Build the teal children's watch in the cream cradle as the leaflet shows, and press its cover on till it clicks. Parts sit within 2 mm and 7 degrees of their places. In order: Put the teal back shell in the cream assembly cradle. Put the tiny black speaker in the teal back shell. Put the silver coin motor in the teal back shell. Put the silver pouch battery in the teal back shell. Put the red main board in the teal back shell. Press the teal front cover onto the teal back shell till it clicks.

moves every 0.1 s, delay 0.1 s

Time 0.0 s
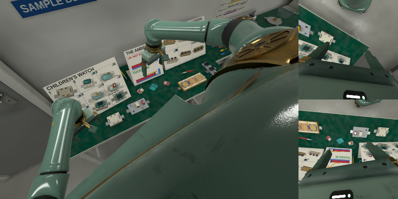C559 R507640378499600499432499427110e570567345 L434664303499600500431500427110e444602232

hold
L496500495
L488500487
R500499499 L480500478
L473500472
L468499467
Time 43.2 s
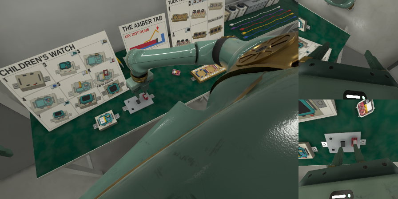C559 R495647344500600501580499560032e565578341 L400603255499600500431500427110e394577189

R505511504500509500500
R502508501500505500500
hold
hold
hold
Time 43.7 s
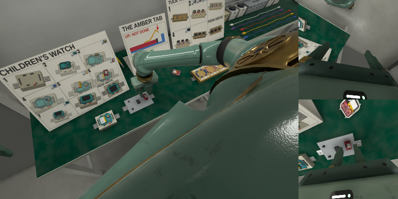C559 R498651346500600500589500546032e568578340 L400603255499600500431500427110e394577189

hold
R500502500
R500505500
R500508499
R500509499
R501508499
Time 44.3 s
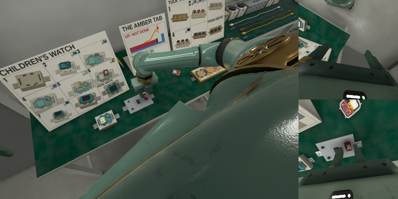C559 R498654346500600500589500547032e567579339 L400603255499600500431500427110e394577189

R501506500501500499500
R500505500
R499503500
R500502499
hold
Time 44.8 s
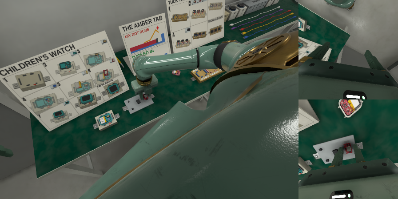C559 R498657346501600501589498546032e567581338 L400603255499600500431500427110e394577189

hold
R500499500
hold
hold
R500499500
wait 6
R500500500500500500485
hold
hold
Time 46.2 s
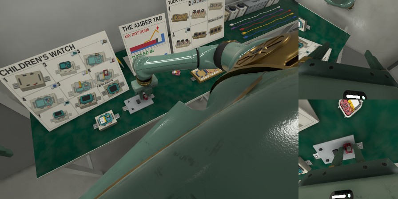C559 R498657346501600501589498546023e567581338 L400603255499600500431500427110e394577189

hold
hold
R500500499500500500496
hold
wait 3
R501494500
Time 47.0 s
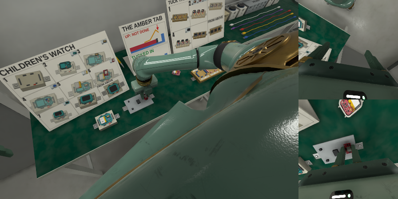C559 R498657346501600501589498546020e566581338 L400603255499600500431500427110e394577189

R500488500
R498482498
R495479495500499500500
R487481490
R478486485
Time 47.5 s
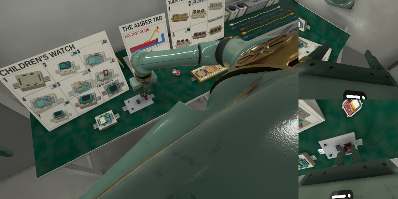C559 R497649345501600501588499547020e567578340 L400603255499600500431500427110e394577189

R469493479
R463497474499499500500
R460499470
R460500470e460517491
R459500470501499501500
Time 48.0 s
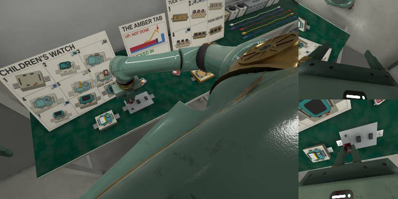C559 R479646332501600500588499548020e552583340 L400603255499600500431499427110e394577189

R460500470
R463500472
R467500476500499500500
R474503481
R482507486
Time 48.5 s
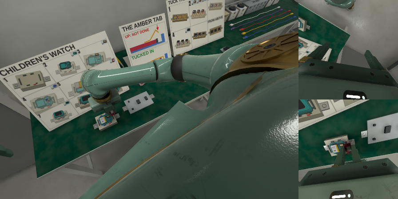C559 R460647318501600501587498550020e531589334 L400604255499600500431499427110e394577189

R490510492
R496510497
R500506500
hold
hold
